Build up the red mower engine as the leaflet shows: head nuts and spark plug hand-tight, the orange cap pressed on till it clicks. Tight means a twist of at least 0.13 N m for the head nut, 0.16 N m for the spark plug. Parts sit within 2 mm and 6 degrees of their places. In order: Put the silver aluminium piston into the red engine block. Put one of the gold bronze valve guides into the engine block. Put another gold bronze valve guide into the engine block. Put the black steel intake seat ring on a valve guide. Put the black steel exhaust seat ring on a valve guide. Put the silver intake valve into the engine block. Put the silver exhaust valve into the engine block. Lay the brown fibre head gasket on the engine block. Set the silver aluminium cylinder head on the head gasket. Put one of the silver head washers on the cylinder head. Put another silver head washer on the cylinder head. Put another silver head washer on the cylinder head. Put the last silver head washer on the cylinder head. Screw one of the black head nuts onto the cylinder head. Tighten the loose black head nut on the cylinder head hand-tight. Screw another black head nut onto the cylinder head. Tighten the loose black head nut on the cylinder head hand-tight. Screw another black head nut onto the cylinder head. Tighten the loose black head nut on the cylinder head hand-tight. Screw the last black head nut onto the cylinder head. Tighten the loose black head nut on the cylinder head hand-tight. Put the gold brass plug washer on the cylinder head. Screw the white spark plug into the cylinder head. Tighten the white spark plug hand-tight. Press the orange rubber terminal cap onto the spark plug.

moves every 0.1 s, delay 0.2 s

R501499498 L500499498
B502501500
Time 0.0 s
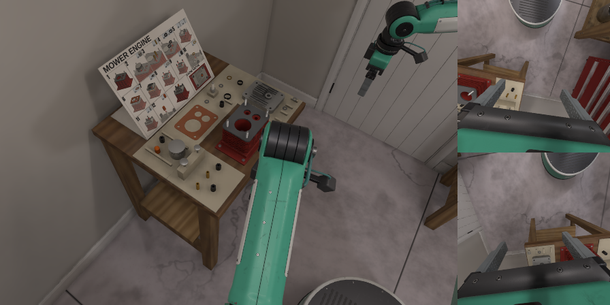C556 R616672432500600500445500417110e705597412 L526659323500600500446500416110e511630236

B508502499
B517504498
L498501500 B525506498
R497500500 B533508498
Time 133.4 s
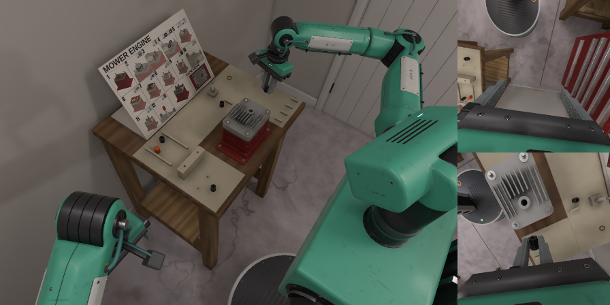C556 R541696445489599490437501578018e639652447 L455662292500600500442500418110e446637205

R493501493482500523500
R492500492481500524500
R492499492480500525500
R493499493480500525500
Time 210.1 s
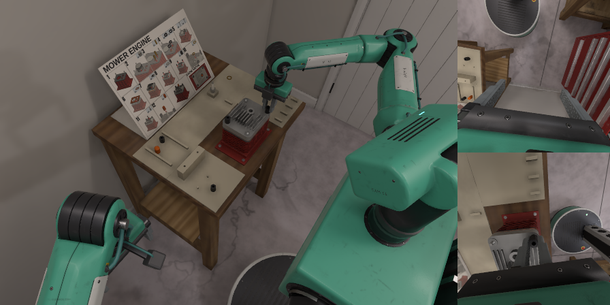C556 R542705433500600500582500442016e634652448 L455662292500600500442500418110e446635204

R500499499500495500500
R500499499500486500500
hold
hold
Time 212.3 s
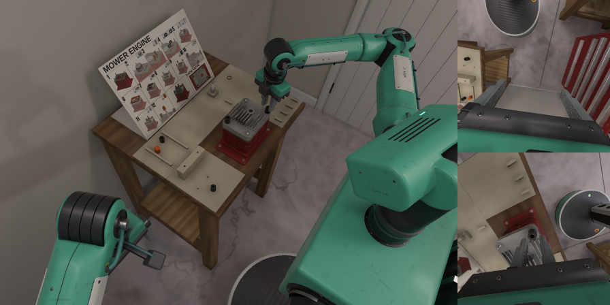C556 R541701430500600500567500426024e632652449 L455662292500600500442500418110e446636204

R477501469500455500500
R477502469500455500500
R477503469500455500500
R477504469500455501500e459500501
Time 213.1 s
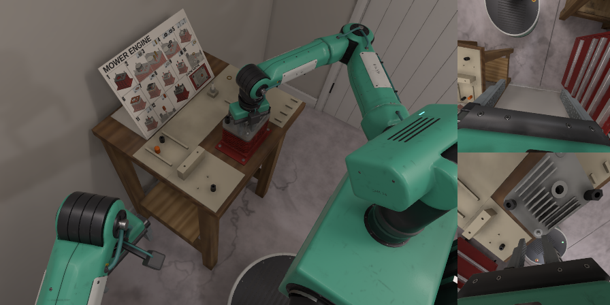C556 R520704404500600500589500547031e602652452 L455662292500600500442500418110e446635204

R477524469500455500500e458514492
R478526470500455501500e462514491
R478527470500455501500e462514489
R478526470500456501500e462512487
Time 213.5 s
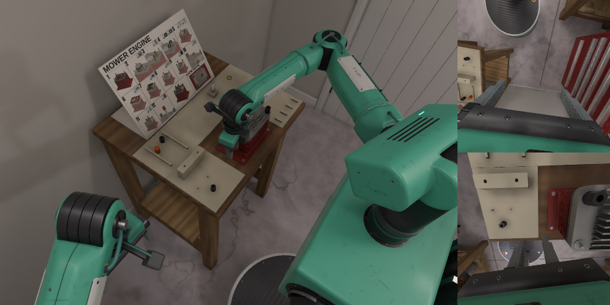C556 R510714390501600500538499592031e584656450 L455662292500600500442500418110e446635204

R477525470500457501500
R479525472500459500500
R486522480500470500500
R492517489499483501500
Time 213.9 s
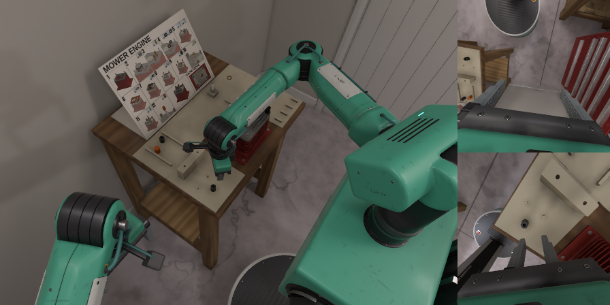C556 R501724379500600501480499598031e566661444 L455662292500600500442500418110e446636204

R498510496499492501500
hold
hold
hold
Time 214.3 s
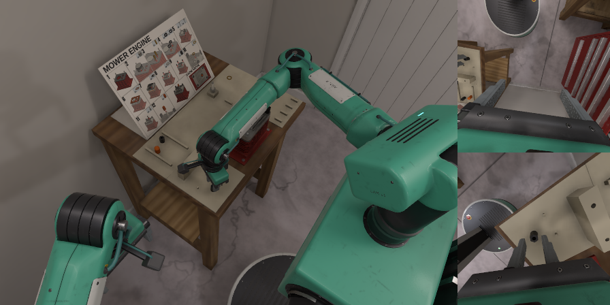C556 R496732373500600500450500587031e559666440 L455662292500600500442500418110e446636204

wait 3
R502499501
hold
hold
R501499500
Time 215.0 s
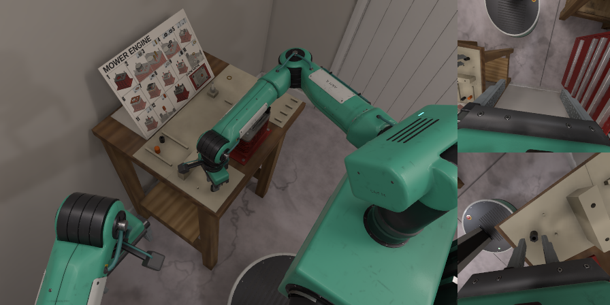C556 R496732373500600500450500587031e560666440 L455662292500600500442500418110e446636204

hold
R501500500500493500500
R502503499500480500500
R503505499500471500500
R503506500500468500500
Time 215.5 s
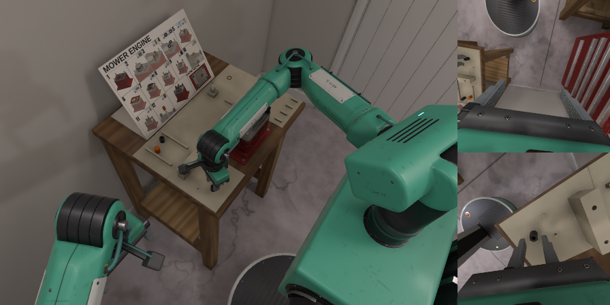C556 R496732373500600500446500584031e560666440 L455662292500600500442500418110e446636204

R502506500500475500500
R501508500
R501508500500497501500
R501506500
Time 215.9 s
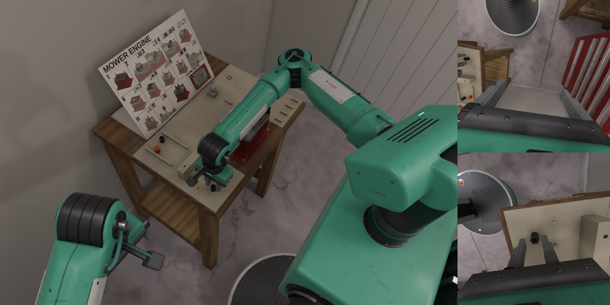C556 R497735373500600500416500553031e559666440 L455662292500600500442500418110e446636204

R502503500500500500469
hold
hold
hold
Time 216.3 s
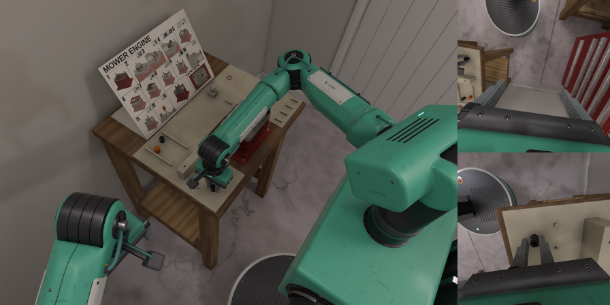C556 R497738373500600500415500553016e559667440 L455662292500600500442500418110e446636204

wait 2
R501493500
R502486502500499500500
R505478510500492500500e507482506
R509471521500484500500e519478512
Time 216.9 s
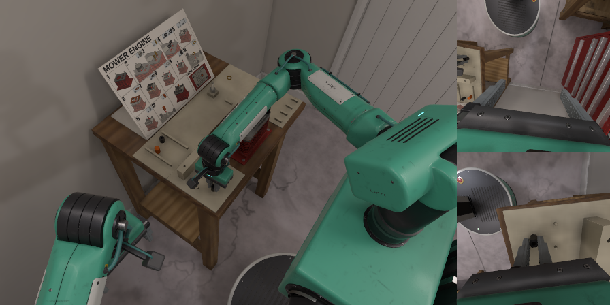C556 R497736373500600500415500552016e559667440 L455662292500600500442500418110e446636204

R514466533500476500500e530478515
R517465541500469500500e537476516
R518464544500466500500
R518463543500466500500
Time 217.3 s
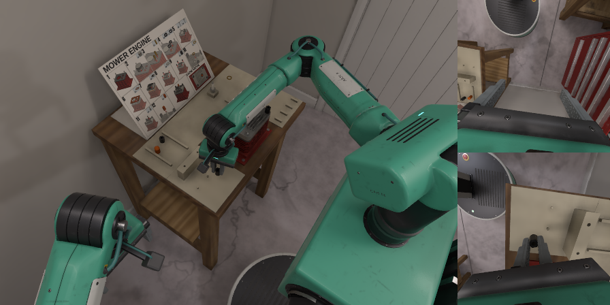C556 R500725381500600500405500532016e568658445 L455662292500600500442500418110e446636204

R518463543501466500500
R517464543501466500500
R517466544501465499500
R519470546501464499500
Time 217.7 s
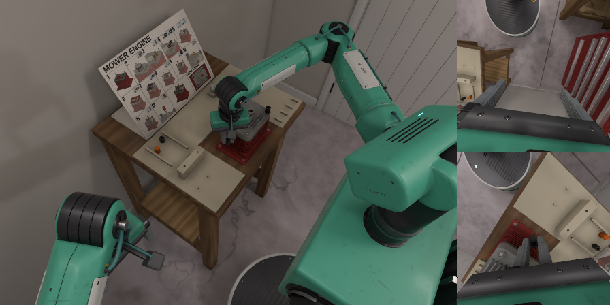C556 R508707403499600500403499474016e587649450 L455662292500600500442500418110e446636204

R520482550500461500500e537496502
R521496553500458500500e536502501
R521503554501458500500e532506500
R520505550501460500500e527506499
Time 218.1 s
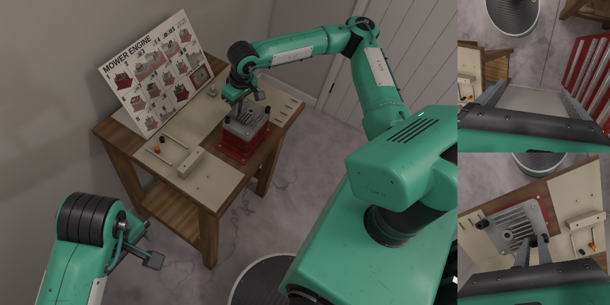C556 R516697425499600499433499426016e604646452 L455662292500600500442500418110e446636204

R515506537501470500500e518505499
R510507524501480500500e510504499
R505505511501490500500e502500499
Re499501500 Le499503502
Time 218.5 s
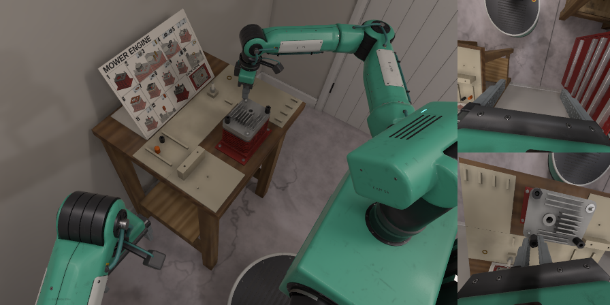C556 R523700444499600499479499402016e616648452 L455662292500600499442500418110e446635204

hold
hold
R501502498
R500502499
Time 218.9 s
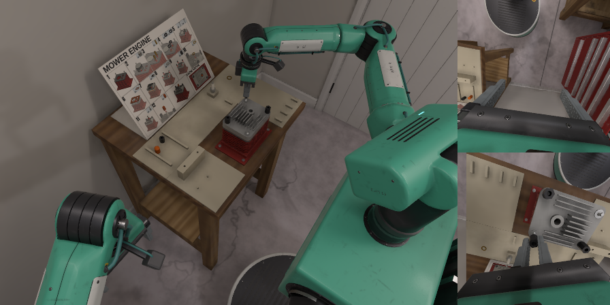C556 R524701446500600500484500401016e618648452 L455662292500600500442500418110e446636205

R500503499
R500503499
R501504499
R501505499
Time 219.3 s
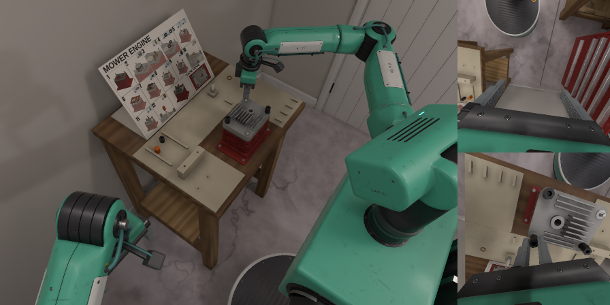C556 R524702446500600500484500401016e617649452 L455662292500600500442500418110e446636204

R501503499
hold
hold
R500499499500524500500
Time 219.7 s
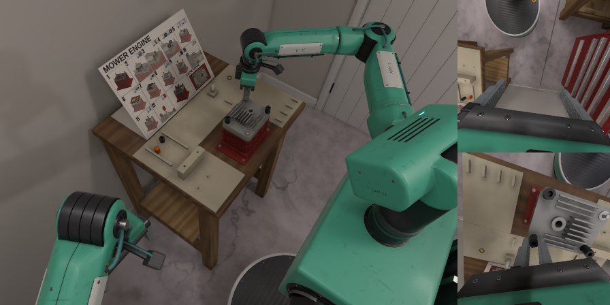C556 R524704446500600500484500401016e617649452 L455662292500600500442500418110e446636204

R500499499500549500500
R500499499500557500500e497497500
R500499499500558500500
R500499499500558500500
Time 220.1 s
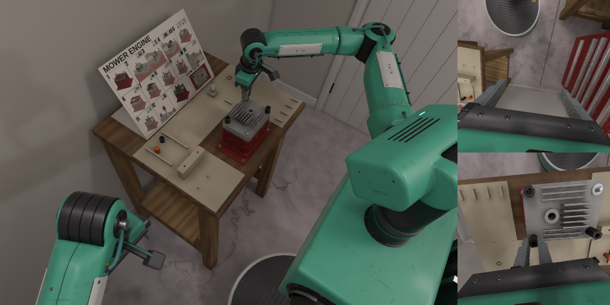C556 R524704446500600500440500420016e617650452 L455662292500600500442500418110e446636204

R500499499500558500500
R500499499499558500500
R500499499499558501500e498497500
R500499499500558501500
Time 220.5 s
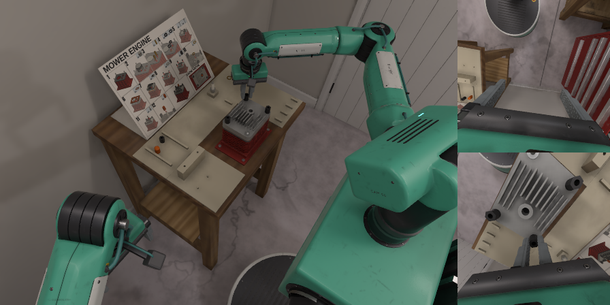C556 R524704446500600500400500496016e617649452 L455662292500600500442500418110e446636205

R500499499500558500500
R500499499500558500500
R500499499500558501500
R500499499500558501500e499499500
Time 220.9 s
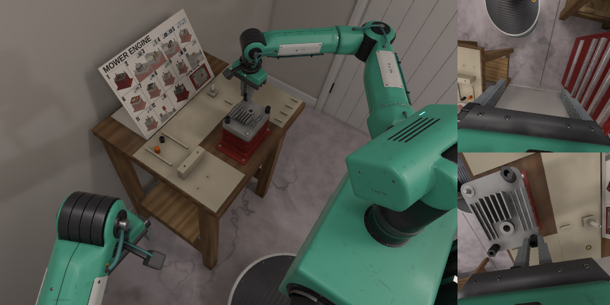C556 R524704446500600500434500575016e617649452 L455662292500600499442500418110e446636205

R500498499500558500500
R500498500500558500500
R500498500500558501500e499499500
R500498500500559501500
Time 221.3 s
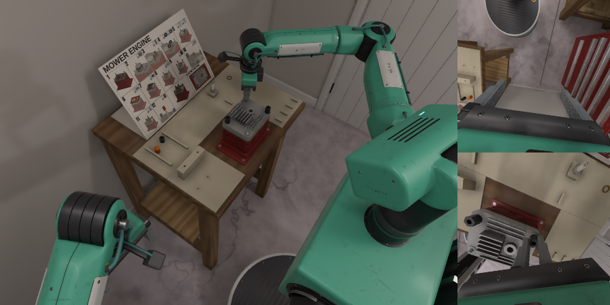C556 R524704446500600500516500599016e617649452 L455662292500600499442500418110e446636205

R500498500500558500500
R500498500500559500500e497497500
R500498500500558501500
R500498500500557500500
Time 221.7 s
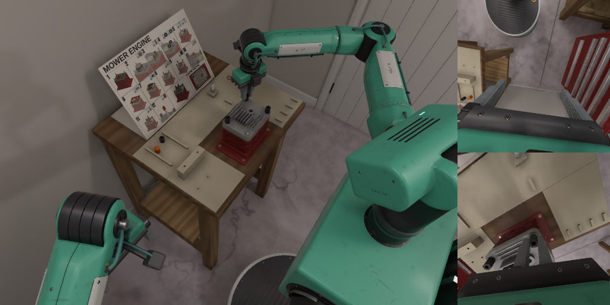C556 R524704446500600500587500549016e617649452 L455662292500600500442500418110e446636204

R500498500500558500500
R500498500500558501500e498498500
R500498500500558500500
R500498500500558500500
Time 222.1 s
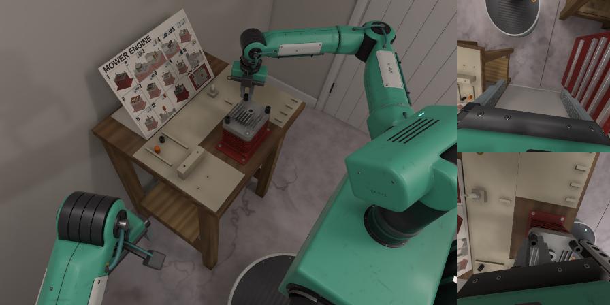C556 R524704446500600500593500463016e617649452 L455662292500600500442500418110e446636205

R500498500500554501500
R500498500500534500500
hold
hold
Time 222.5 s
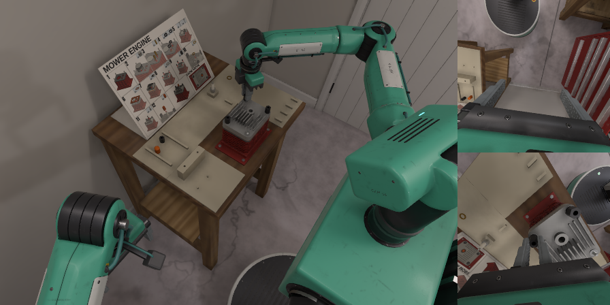C556 R524704446500600500537500407016e617649452 L455662292500600500442500418110e446636205

hold
R501499499500500500500
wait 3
R500499499500475501514
R500498500500451501508
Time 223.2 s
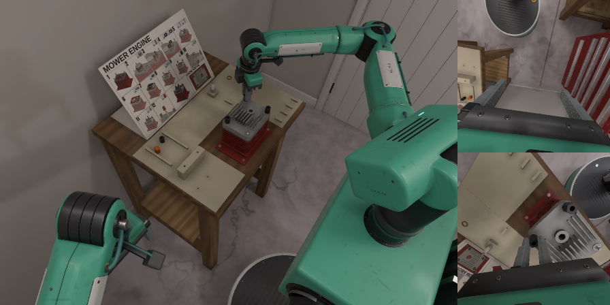C556 R524704446500600500533500405016e617649452 L455662292500600500442500418110e446636205

R501498500501444500500
R501499499501444500500e497498500
R501500499500443500500
R501498499500443500500
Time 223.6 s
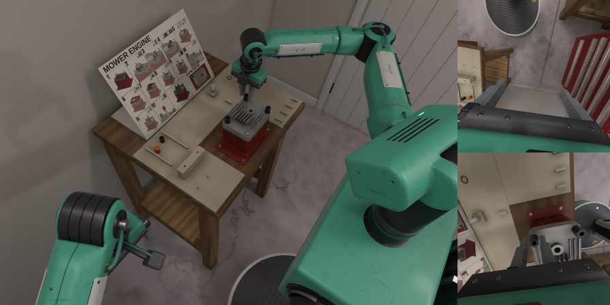C556 R524704446500600500586500448024e617650452 L455662292500600500442500418110e446636205

R501499499501443500500
R500499499501443500500e497498500
R500499499500444500500 Le499500501
R501499500500443500500
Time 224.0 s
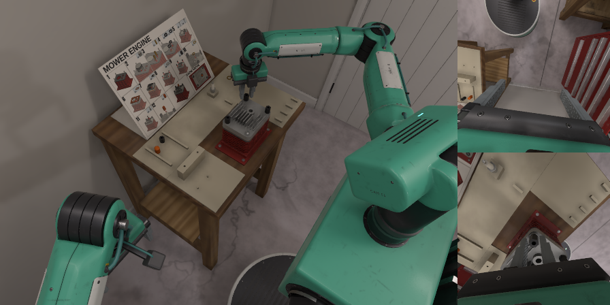C556 R524704446500600500595500532024e617650452 L455662292500600500442500418110e446636205

R501499500500442500500
R501500499500443500500
R500499499500444500500
R501499499500443500500
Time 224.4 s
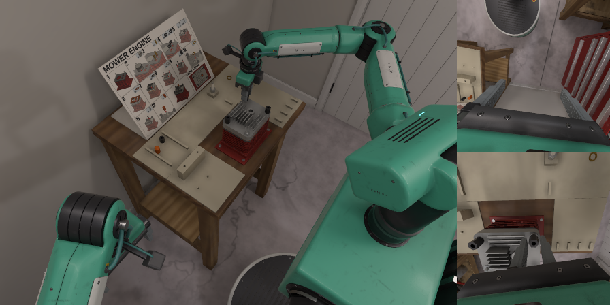C556 R524704446500600500536500593024e617648452 L455662292500600500442500418110e446636205

R501499499500443501500
R501499499500443501500
R501499499500443500500e497498500
R501499500501444500500
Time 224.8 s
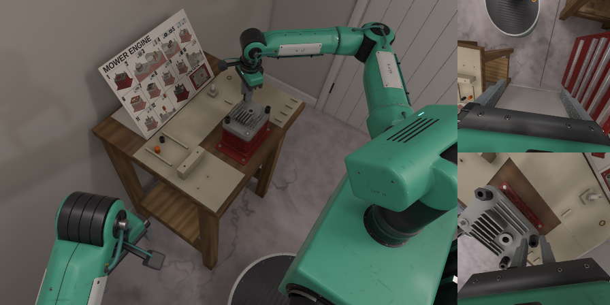C556 R524704446500600500452500587024e617650452 L455662292500600500442500418110e446636205

R501499500501444500500
R501499499500443500500
R501499499500444500500
R501499499500444500500e496497500
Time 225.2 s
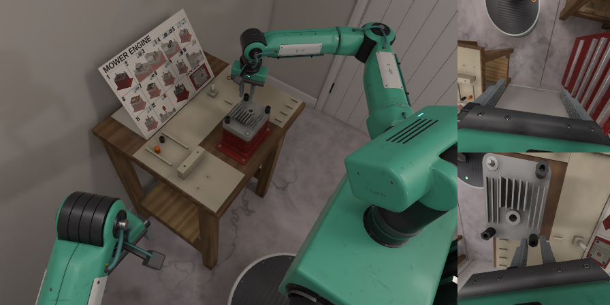C556 R524704446500600501402500519024e617650452 L455662292500600500442500418110e446636205

R500499499500443500500
R500499499501447500500
R501500499501467500500
R501499500500493500476
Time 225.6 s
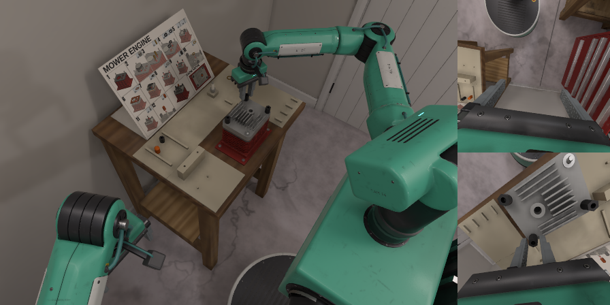C556 R524704446500600500422500438024e617650452 L455662292500600500442500418110e446636205

R501499500500522500500
R501499499500546500500
R501499499499555500500e497497500
R501499498499556500500
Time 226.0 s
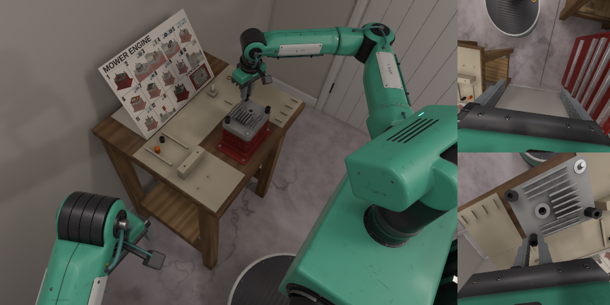C556 R524704446500600500424500435016e617650452 L455662292500600500442500418110e446636205

R500499498500557500500
R500499498500557500500
R500499498500557500500
R500499498500557500500e497497500
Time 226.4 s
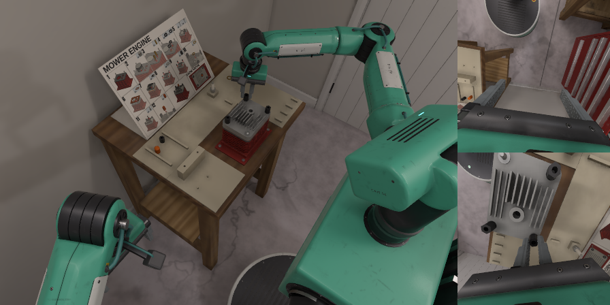C556 R524704446500600500404500526016e617650452 L455662292500600499442500418110e446636205

R500499499500557501500
R499499499500557501500
R499499499500557501500
R499499499500557501500
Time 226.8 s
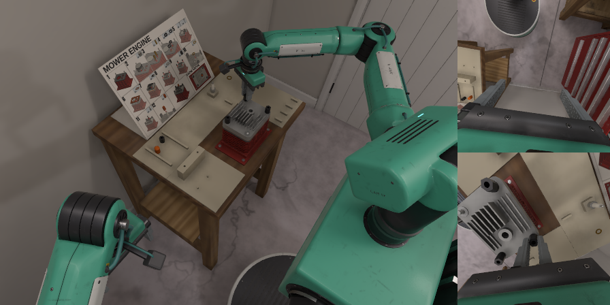C556 R524704446500600500458500591016e617649452 L455662292500600500442500418110e446637205

R499499499500557501500e497497500
R499499500500556501500
R499499500500556501500
R499499500500557501500
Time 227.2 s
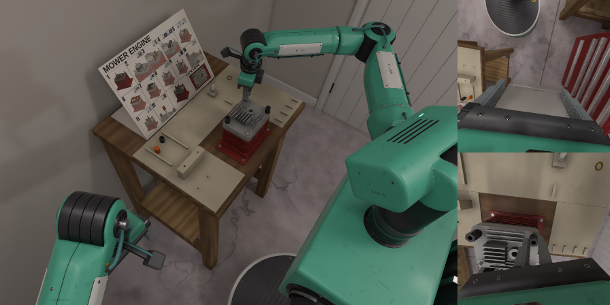C556 R524704446500600500543500590016e617649452 L455662292500600500442500418110e446636205

R499499500500558501500
R499499500500558501500e497497500
R499499500500557501500
R500499501500556501500
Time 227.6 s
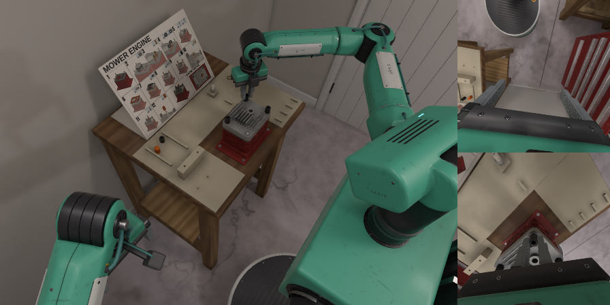C556 R524704445500600500597500525016e617650452 L455662292500600500442500418110e446636205

R500499501500557500500
R500499501500557500500
R500499500500557500500e497496500
R501499500500552500500
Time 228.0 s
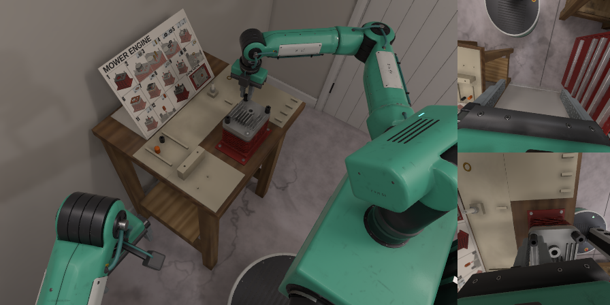C556 R524704445500600500582500442016e617650452 L455662292500600500442500418110e446636205

R501499500500533500500
R501499500500512500500
hold
hold
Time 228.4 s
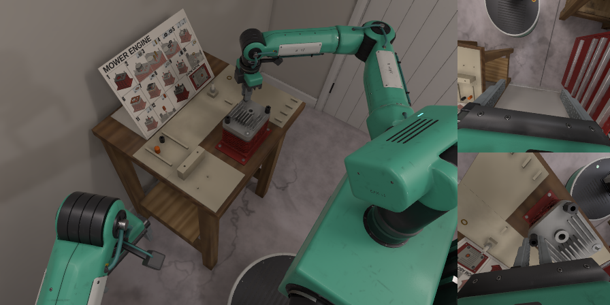C556 R524704446500600500533500406016e617649452 L455662292500600500442500418110e446636205

R501499500500476500514
R501499500501451500508
R501499500501443500500
R501499499500443500500e497498500
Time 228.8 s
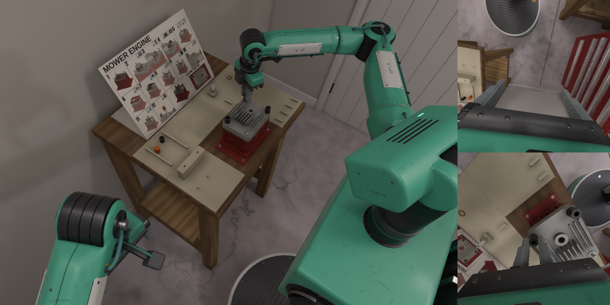C556 R524704446500600500546500411017e617649452 L455662292500600500442500418110e446636205

R501499499500444500500
R500499499500443500500
R501500499500443500500
R501499499500443500500
